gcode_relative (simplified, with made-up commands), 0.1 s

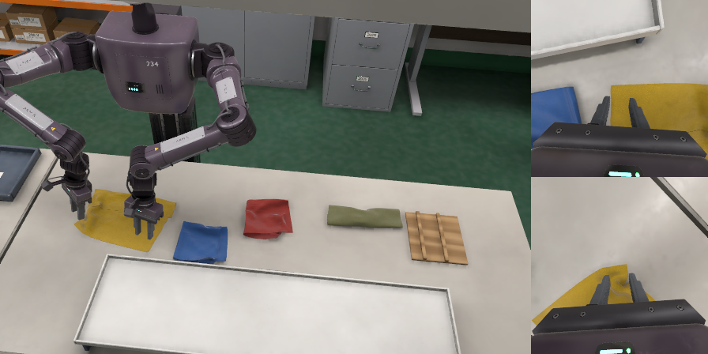R 416 -199 865, 14 -14 -98, -68 -73 1, 33. L 472 36 862, 21 -7 -98, -29 -96 1, 34. Base. Camera 1401 468 2130, -69 -4 -72, -9 100 3

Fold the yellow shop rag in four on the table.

T1 G91 G1 X2.7 Y-1.1 Z-1.8 A0.0 B-0.2 C-1.2 S33.4
T2 G91 G1 X4.2 Y-1.5 Z-2.3 A0.2 B0.1 C1.8 S33.6
